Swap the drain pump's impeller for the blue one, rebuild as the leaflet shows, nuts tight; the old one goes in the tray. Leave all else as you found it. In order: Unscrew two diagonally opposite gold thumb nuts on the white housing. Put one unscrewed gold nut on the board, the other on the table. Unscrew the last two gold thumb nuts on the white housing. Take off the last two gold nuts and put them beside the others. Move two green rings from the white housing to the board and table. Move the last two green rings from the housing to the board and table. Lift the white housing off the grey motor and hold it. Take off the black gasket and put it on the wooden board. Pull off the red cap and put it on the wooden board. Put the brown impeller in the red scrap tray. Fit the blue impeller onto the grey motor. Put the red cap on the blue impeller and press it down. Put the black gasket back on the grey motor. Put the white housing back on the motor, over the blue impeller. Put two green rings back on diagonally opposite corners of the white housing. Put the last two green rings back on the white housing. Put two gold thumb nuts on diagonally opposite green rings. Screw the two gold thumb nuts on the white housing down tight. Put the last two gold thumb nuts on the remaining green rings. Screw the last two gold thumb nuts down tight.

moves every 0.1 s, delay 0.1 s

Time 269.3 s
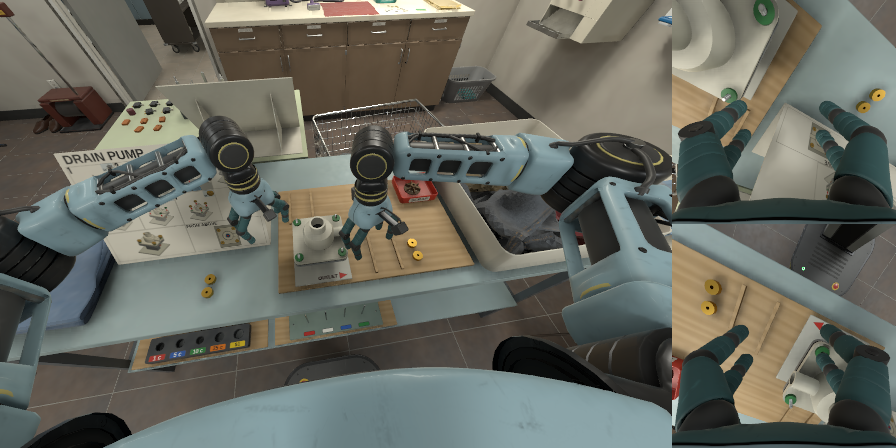C555 R519608314508599490416501445071t519457632i519544631m481544631r481457631e586550301 L452607320501600502422502437071t519543631i519455632m481455631r481545631e395561274 E491554

R554514528505518502500t500511500i500489500m500489500r500512500 L443511447498521501500t500488500i500511500m500511500r500489500
R553518527505518502500t500511500i500488500m500489500r500512500 L444517447498521501500t500489500i500511500m500511500r500488500
R551522526505518502500t500505500i500490500m500489500r500505500 L446523449499521500500t500495500i500511500m500511500r500489500
R548527525505517502500t500505500i500495500m500495500r500505500 L449531452499521500500t500496500i500505500m500505500r500495500
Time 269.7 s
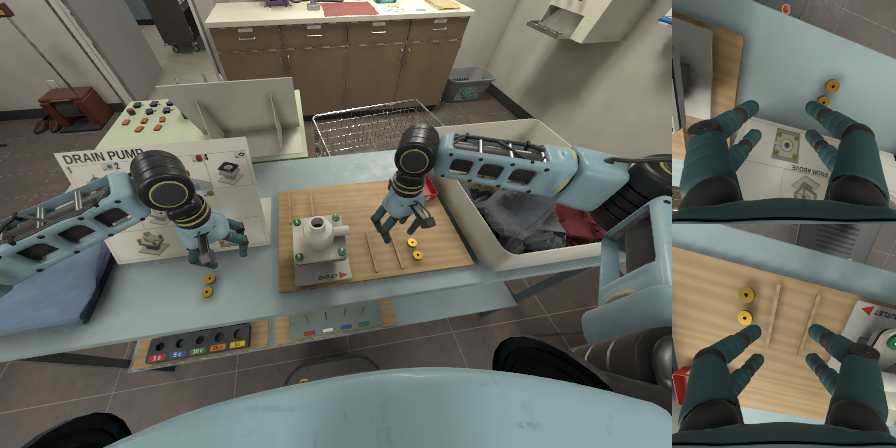C555 R537613324503600495407501464045t519470632i519532631m481532632r481470631e600552292 L433611303500600501409501459045t519529631i519468632m481467632r481532631e379559253 E491554

R541530521504515502500t500503499i500497499m500497499r500504499 L456537457499519500500i500505500m500505500r500496500
R531532515504512502500t500512497i500485496m500485496r500517496 L466543467499516501500t500493499i500508498m500508498r500492498
R520530509503509501500t500501500i500498500m500498500r500502500 L477543477499512501500t500499500i500502500m500503500r500498500
R510526504502506501500 L487537487499508501500m500501500
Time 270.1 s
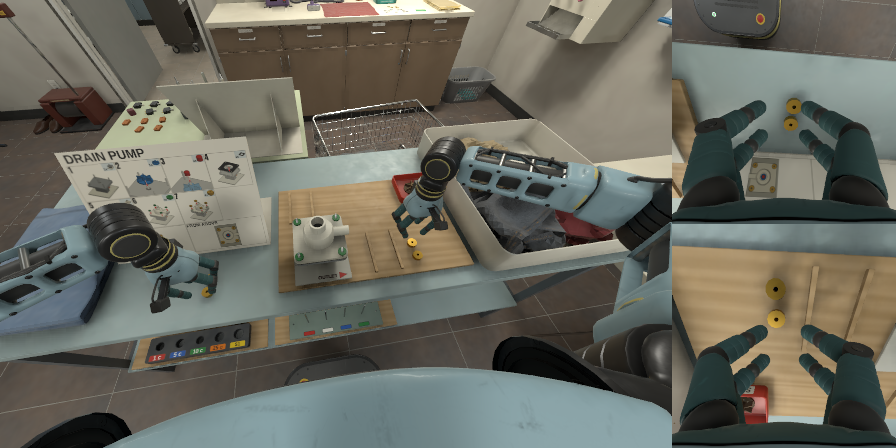C555 R550624332500600499402500481028t519478630i519522630m481522630r481479630e607554285 L418624290501600501402501479032t519524631i519475631m481475631r481524631e371556232 E491554

R504518501 L494526493i500498500
R501510499t500498500 L498514497i500499500
Lr500501500
hold
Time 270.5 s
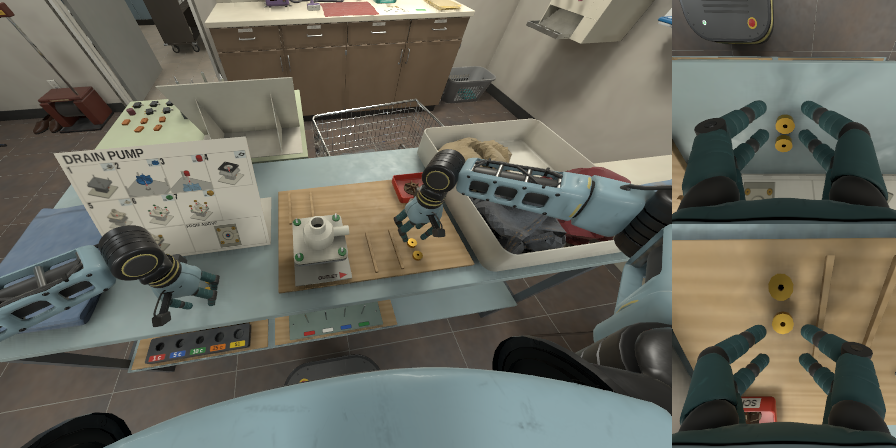C555 R552630332499600500401499485035t519474631i519525631m481526631r481475631e608556284 L416633287500600500401500485035t519525631i519474631m481475631r481525631e371558229 E491554

hold
hold
R500505500 L499504499500501500500
R501511500e497499504 L499509499
R501514500e496502504 L499513499
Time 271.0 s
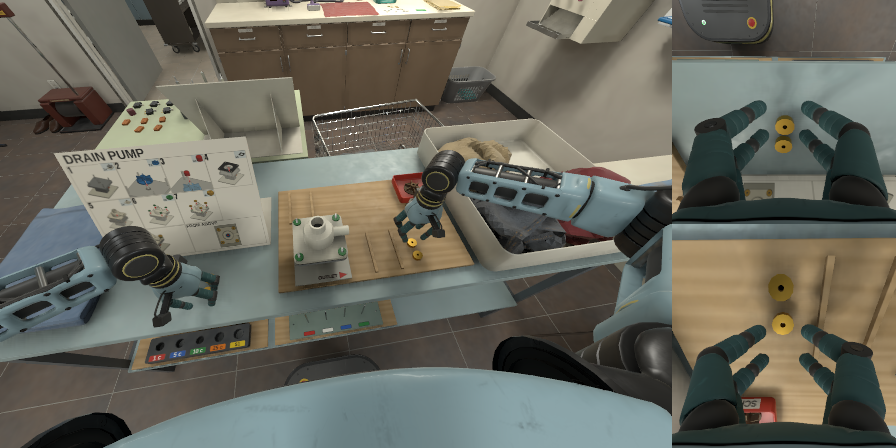C555 R552630332499600500401499485036t519474631i519526631m481526631r481474631e608557284 L416634287500600500401500485035t519526631i519474631m481475631r481526631e371558229 E491554

R501513500e497502503 L499514500
R500510500 L499511499
R500508499 L500508498
L500504498
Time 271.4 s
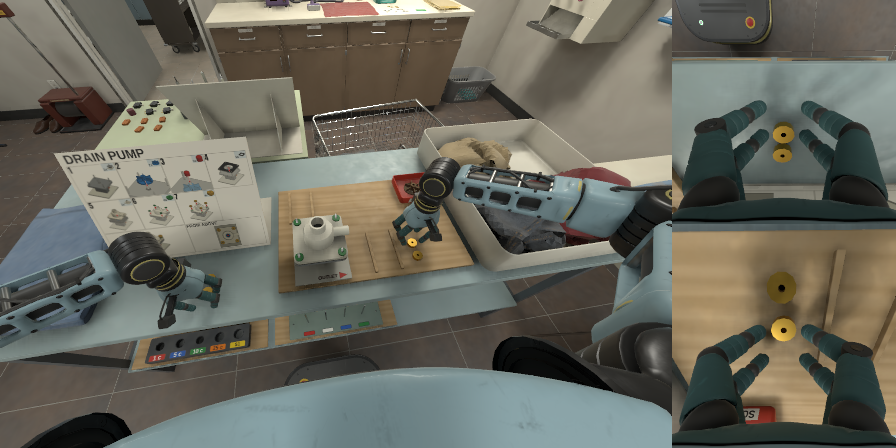C555 R552635333499600500401499485036t519474631i519526631m481526631r481474631e607557285 L415638287500600500401500485035t519526631i519474631m481475631r481526631e371559230 E491554

hold
R500500499
hold
hold
R500500499500501499500t500512500i500488500m500488500r500512500 L500500500t500488500i500512500m500512500r500488500
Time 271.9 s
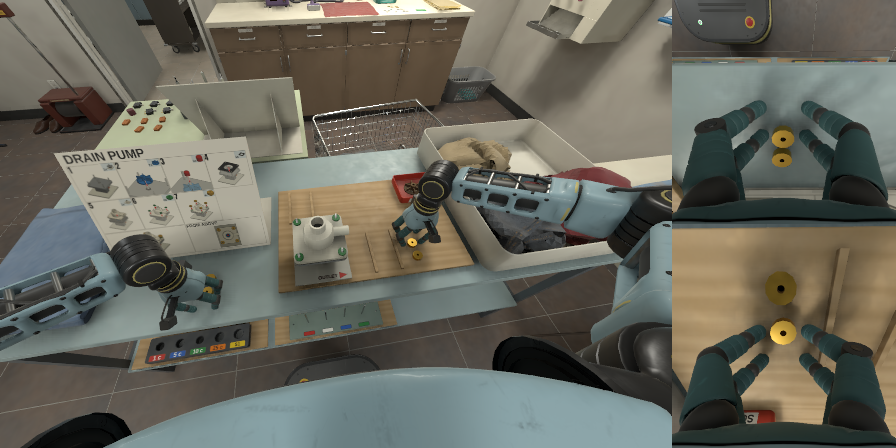C555 R552636332499600500401499485036t519474631i519526631m481526631r481474631e607558285 L415639287500600500401500485035t519526631i519474631m481475631r481526631e371559230 E491554

Rm500487500 L500500501
Rt500512500i500487500m500487500r500513500 Lt500488500i500512500m500513500r500487500
Rt500501499i500496498m500498499r500502499 Lt500501499i500501499m500503498r500497498
Rt500505497i500490495m500495497r500505497 Lt500500498i500503497m500508496r500492496
